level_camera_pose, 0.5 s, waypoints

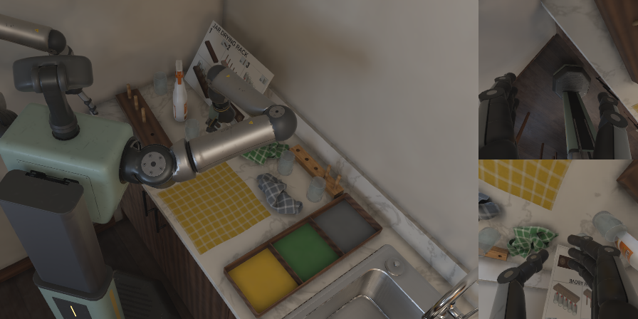R 38 1239 1196, 11 96 26, -91 -1 41, 31, tips 0 -25 145, 23 24 146, 0 24 147, -23 23 147. L -510 1226 1245, 0 100 0, 97 0 -22, 126, tips 0 76 145, 23 -74 147, 0 -74 147, -23 -74 147. Base. Camera 2320, 6 76 64, 100 -8 0
R509810549511596526409499541031t500500500i500500500m500500500r500500500 L373806561500600500597500478126t500500500i500500500m500500500r500500500 B500500500

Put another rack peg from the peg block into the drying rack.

R555812538518596521426499568031m500501500
